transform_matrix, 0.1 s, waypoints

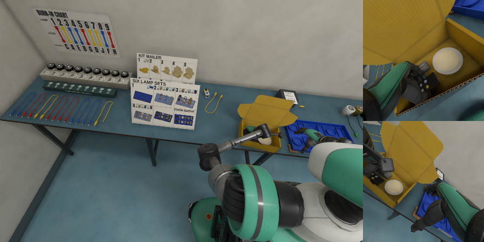R 417 -232 963, 8 1 -100, 100 5 8, 96, tips 15 -10 124, 21 103 125, 4 103 125, -13 104 121, -28 102 103. L 479 -25 831, -16 1 -99, -98 9 16, 35, tips 15 -21 124, 21 -71 125, 4 -71 125, -12 -67 122, -27 -67 110. Base. Camera -87 403 1746, 58 2 -82, 11 -99 5
right matrix: -0.049 0.995 0.083 0.417 0.999 0.049 0.006 -0.232 0.002 0.083 -0.997 0.963; gripper: 0.096; thumb: 0.015 -0.010 0.124; index: 0.021 0.103 0.125; middle: 0.004 0.103 0.125; ring: -0.013 0.104 0.121; little: -0.028 0.102 0.103
left matrix: -0.096 -0.983 -0.158 0.479 -0.995 0.095 0.015 -0.025 0.000 0.159 -0.987 0.831; gripper: 0.035; thumb: 0.015 -0.021 0.124; index: 0.021 -0.071 0.125; middle: 0.004 -0.071 0.125; ring: -0.012 -0.067 0.122; little: -0.027 -0.067 0.110
base: 0.000 0.000 0.000

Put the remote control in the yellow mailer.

right matrix: -0.047 0.996 0.080 0.418 0.999 0.047 0.005 -0.232 0.001 0.080 -0.997 0.963; thumb: 0.015 -0.009 0.123; index: 0.021 0.104 0.125; little: -0.028 0.102 0.104
left matrix: -0.096 -0.984 -0.152 0.478 -0.995 0.095 0.013 -0.025 0.001 0.153 -0.988 0.829; gripper: 0.020; thumb: 0.016 -0.038 0.120; index: 0.021 -0.062 0.123; middle: 0.005 -0.065 0.123; ring: -0.012 -0.067 0.121; little: -0.027 -0.067 0.109
base: 0.000 0.001 0.000
